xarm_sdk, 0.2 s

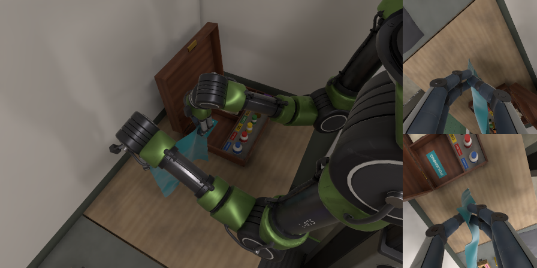R 477 -36 274, -2 -6 -100, -93 36 0, 0, tips 0 -8 146, 12 4 148, -12 5 147. L 549 150 278, 0 0 -100, 76 -65 0, 0, tips 0 5 147, 12 -5 147, -12 -3 148. Base. Camera 173 450 983, 32 -52 -79, -87 -49 -3
right.set_servo_cartesian([476.8, -35.7, 273.8, 179.8, -3.5, -111.0])
right.set_gripper_position(0)
right.move_thumb(0.0, -8.1, 146.2)
right.move_index(11.5, 3.6, 147.8)
right.move_middle(-11.5, 4.6, 146.7)
left.set_servo_cartesian([549.0, 150.2, 278.1, 179.9, 0.1, 49.4])
left.set_gripper_position(0)
left.move_thumb(0.0, 4.8, 146.6)
left.move_index(11.5, -4.8, 147.2)
left.move_middle(-11.5, -3.2, 148.0)
base.move(0.0, 0.0, 0.0)

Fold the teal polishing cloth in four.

right.set_servo_cartesian([487.7, -39.0, 269.9, 180.2, -4.5, -111.1])
right.move_thumb(0.0, 2.5, 141.6)
right.move_index(11.5, -5.8, 143.3)
right.move_middle(-11.5, -2.3, 143.5)
left.set_servo_cartesian([561.2, 150.8, 276.1, 179.8, -0.1, 50.6])
left.set_gripper_position(2)
left.move_thumb(0.0, -1.6, 143.8)
left.move_index(11.5, -0.6, 145.5)
left.move_middle(-11.5, 2.9, 145.4)
